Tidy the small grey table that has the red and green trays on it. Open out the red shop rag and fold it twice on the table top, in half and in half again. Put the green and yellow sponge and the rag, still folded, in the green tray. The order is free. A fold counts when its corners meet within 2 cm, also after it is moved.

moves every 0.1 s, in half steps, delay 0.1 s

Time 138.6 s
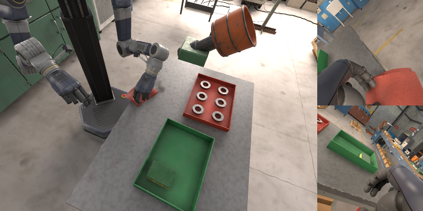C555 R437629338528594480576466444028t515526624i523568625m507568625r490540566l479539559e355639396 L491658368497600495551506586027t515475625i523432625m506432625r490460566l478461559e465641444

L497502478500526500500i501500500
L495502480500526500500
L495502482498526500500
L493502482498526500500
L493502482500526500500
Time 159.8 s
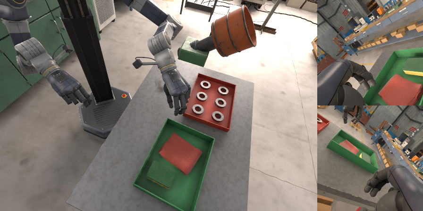C555 R437629337528594480576466444028t515526624i523568625m507568625r490540566l479539559e355639396 L525619328517593467458537583033t515477624i524429625m506429625r490460566l479461560e524604441

L498494500
hold
hold
hold
hold
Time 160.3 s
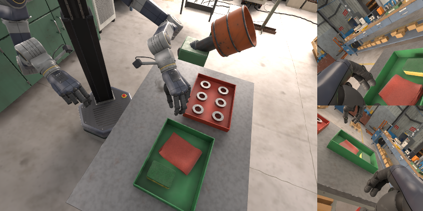C555 R438629337528594480576466444028t515526624i523568625m507568625r490540566l479539559e355639396 L525619328517593467458537583033t515477624i524429625m506429625r490460566l479461560e524604441

hold
hold
hold
hold
hold
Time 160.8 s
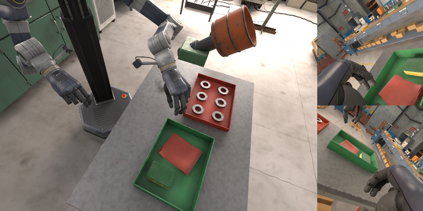C555 R438629337528594480576466444028t515526624i523568625m507568625r490540566l479539559e355639396 L525619328517593467458537583033t515477624i524429625m506429625r490460566l479461560e524604441

done
